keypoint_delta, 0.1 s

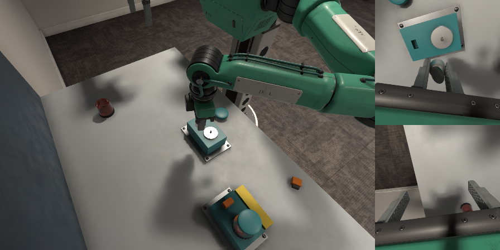R -170 361 747, 0 100 0, 60 0 -80, 110. L 42 491 358, 0 100 0, 14 0 -99, 27. Camera 621, 1 82 58, 100 -1 0

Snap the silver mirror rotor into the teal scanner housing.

R500500500500500500500500500 L518501501493499527506499474
